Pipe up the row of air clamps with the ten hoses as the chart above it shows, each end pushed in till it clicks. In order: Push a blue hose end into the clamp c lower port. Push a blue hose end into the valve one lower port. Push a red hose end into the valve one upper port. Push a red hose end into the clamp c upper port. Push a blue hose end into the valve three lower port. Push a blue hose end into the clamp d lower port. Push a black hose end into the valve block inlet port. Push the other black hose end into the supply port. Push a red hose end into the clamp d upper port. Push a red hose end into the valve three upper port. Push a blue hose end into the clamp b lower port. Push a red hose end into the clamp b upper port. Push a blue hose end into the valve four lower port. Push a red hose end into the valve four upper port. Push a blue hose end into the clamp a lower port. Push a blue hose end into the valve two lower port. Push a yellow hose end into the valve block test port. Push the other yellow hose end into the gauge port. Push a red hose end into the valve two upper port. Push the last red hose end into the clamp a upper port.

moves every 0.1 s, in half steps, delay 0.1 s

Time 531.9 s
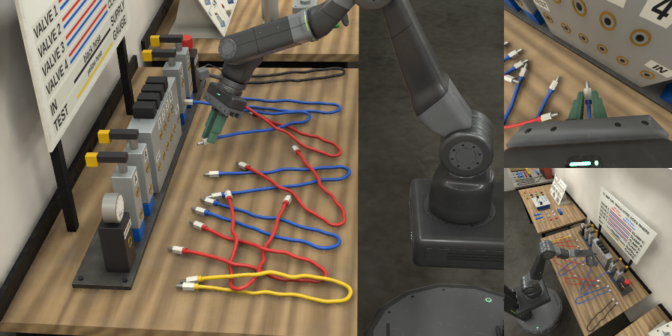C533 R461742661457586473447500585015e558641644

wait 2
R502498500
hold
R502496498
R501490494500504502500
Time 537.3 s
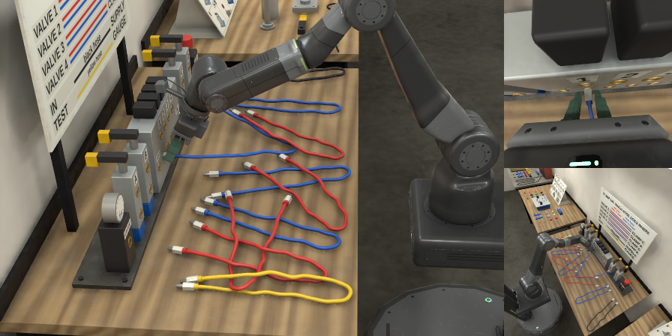C533 R440738635453588506512500599024e551644624

R529458504500502500500
R538450513500504500504
R546462540500510500500
R550482568500518500500
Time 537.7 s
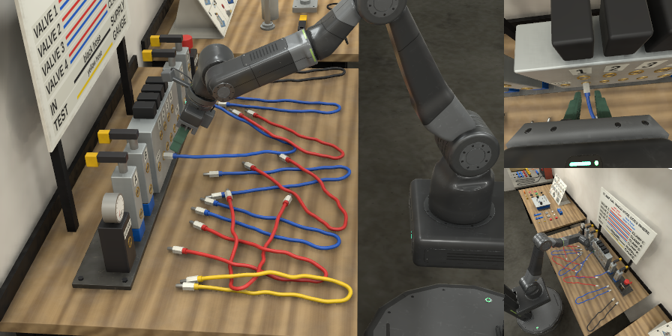C533 R446729637453588507514500599024e559639626

R554494586500524500500
R557498591500526500497
R559500593500526500500
R559500595500526502500
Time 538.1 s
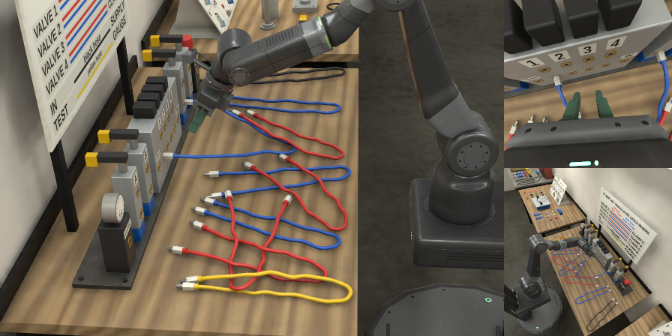C533 R456728653454588514529500596028e565637630

R559498595500526502500
R557496595502524500500
R553496592502524500500
R550496588502524500500
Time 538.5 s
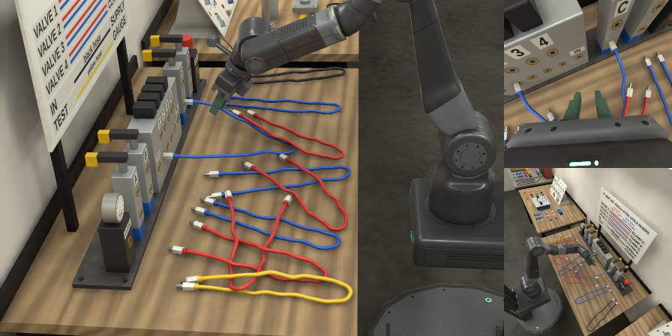C533 R469728676457587523548500588025e572634636

R544498575502520500500
R539498561500516500500
R526498541500512500500
R515498524502508500500
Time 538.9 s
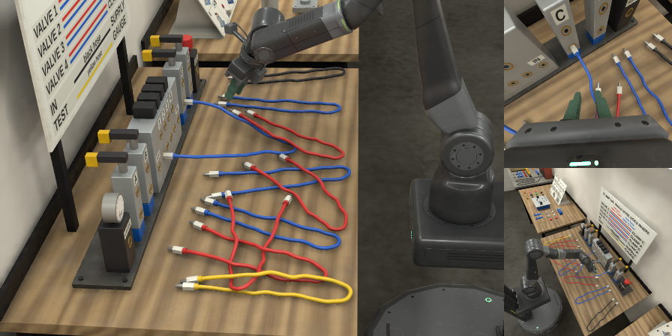C533 R477728690460587528559500581025e574633639

R508500511
R505500505
hold
hold
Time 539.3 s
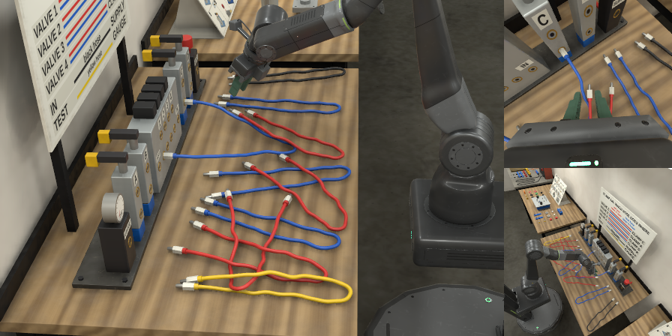C533 R479728694462587530562500579025e574633640

hold
R497506506501502504495
R490514515503504506500
R483528526507506507500
R480538531510508511505
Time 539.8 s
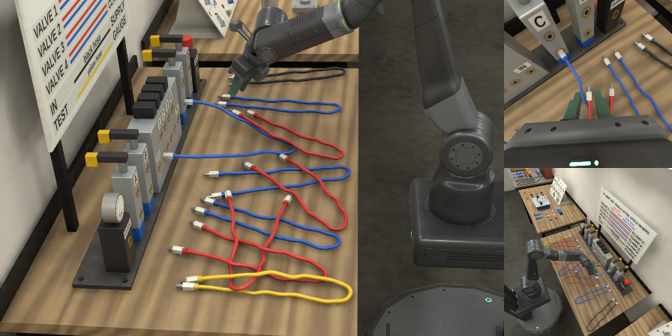C533 R478730697460586533563500577021e571635641

R483544526507508509500
R490542517505504505500
R495536507
R498528500
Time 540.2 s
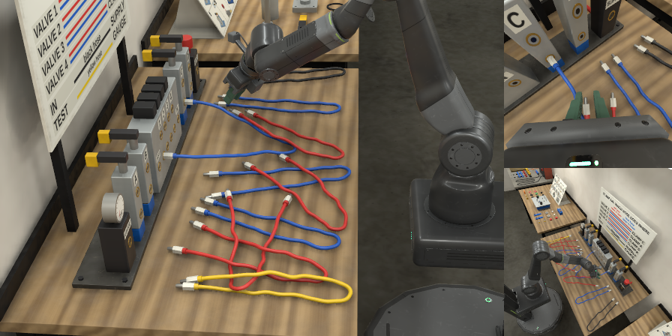C533 R474739701458582538567500575020e565637644

R502526498500500502500
R501524496
R499516490
R498508484
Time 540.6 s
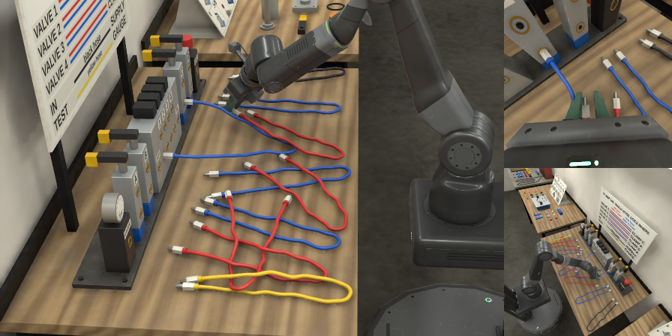C533 R474745701457582538567500575020e561640645

R507502479
R521500477
R527498476
R527498478
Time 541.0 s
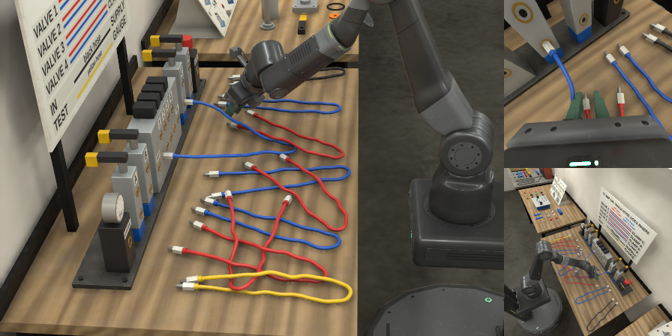C533 R476746697457582538567500575020e563638644

R520498487
hold
R504500501
hold
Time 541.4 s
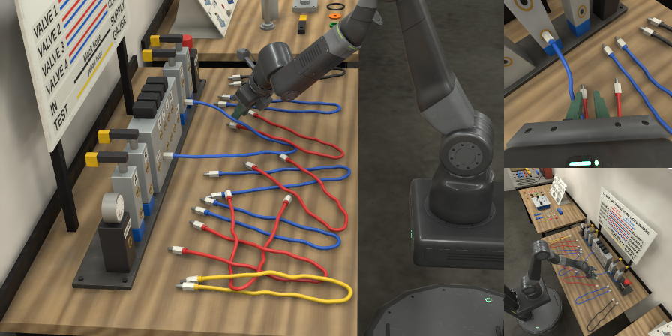C533 R479746695457582538567500575020e565637643

hold
hold
R498502498500498498505
R494506497497494496500
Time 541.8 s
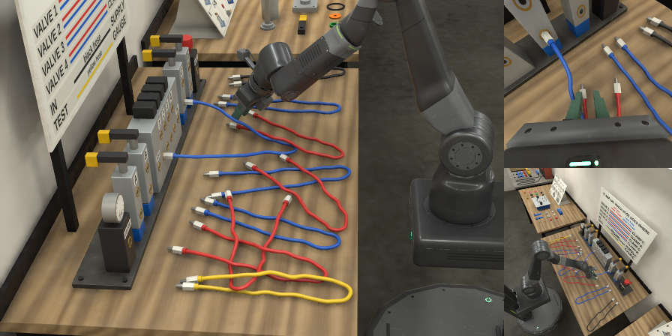C533 R479746695457582538567500575020e565637643

R491510495495492495500
R491514495495492495500
R491520495495492495500
R496524499497494496500
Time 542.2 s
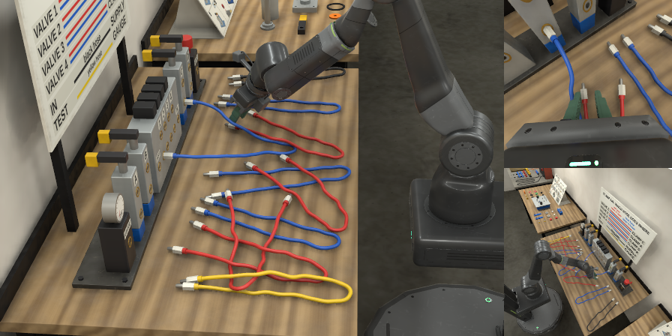C533 R477749694458584533562500578025e562639644

R500524500
R502520500
R502510498
hold
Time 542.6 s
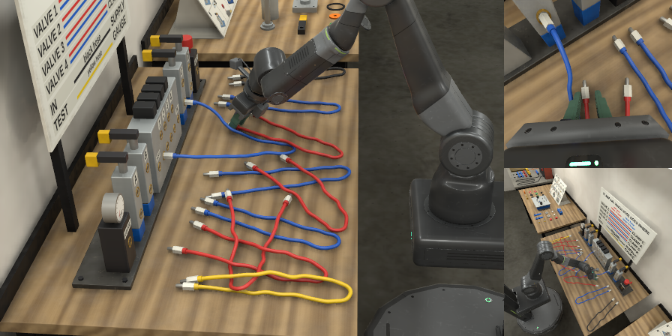C533 R476754694458585532561500579025e559641645

hold
R502502500497500496500
R500502498495500493500
R497502496495500493500
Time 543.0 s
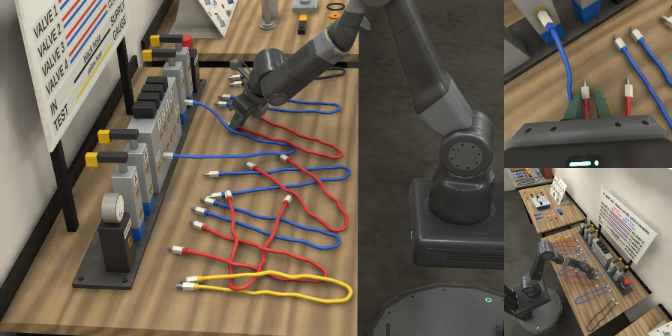C533 R476754694460586531561500579025e559641645

R497502494495500495500
hold
hold
hold
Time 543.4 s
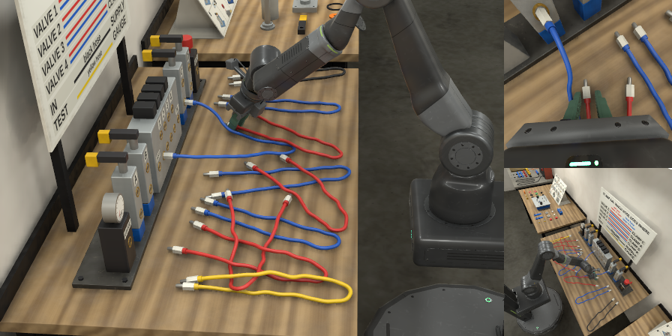C533 R476754694463588529561500579026e558641645

R500500498500500500474
hold
hold
hold
hold
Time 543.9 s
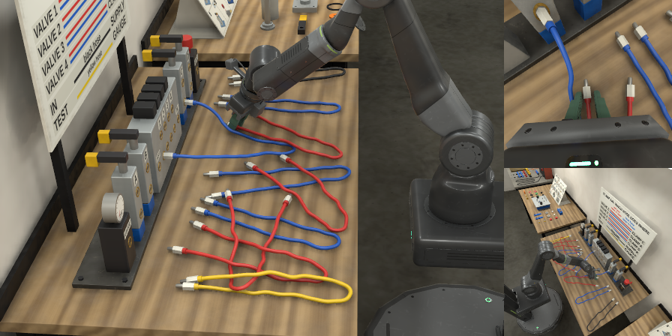C533 R476754694463588529561500579015e558641645

hold
R500494498
R499484496
R499470496
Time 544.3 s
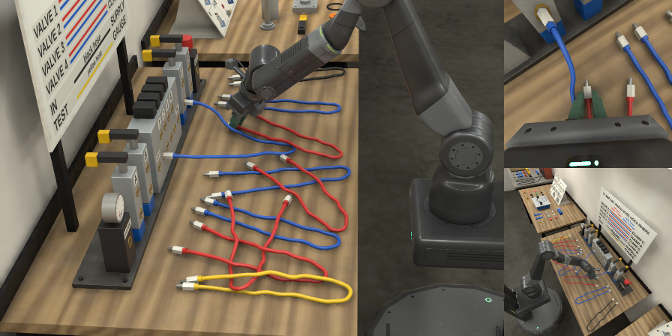C533 R476753693463588528561500579015e559641644

R500456498
R500454500
R502464502
R504476503
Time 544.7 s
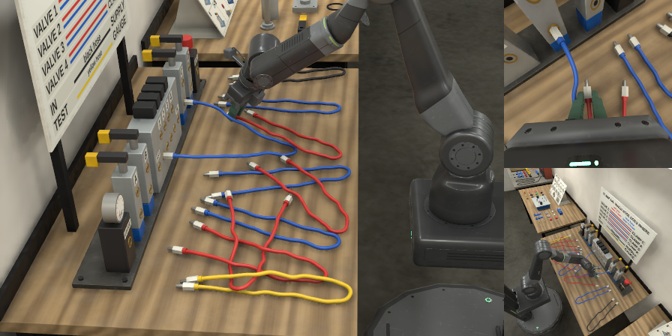C533 R476745693463588529561500579015e563638643

hold
R502494500
hold
hold
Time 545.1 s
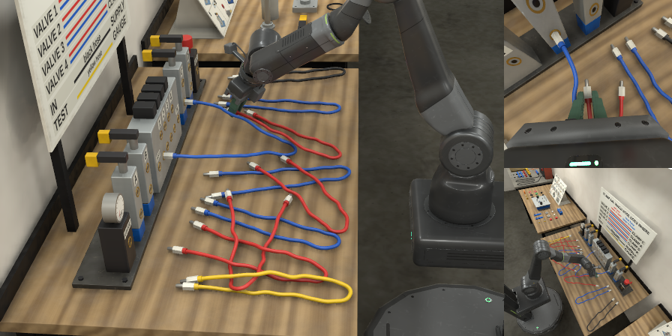C533 R476743694463588529561500579015e564638643

hold
R502488500500496500500
R502472500500494502500
R503454496501490504500
R503442490503482504500
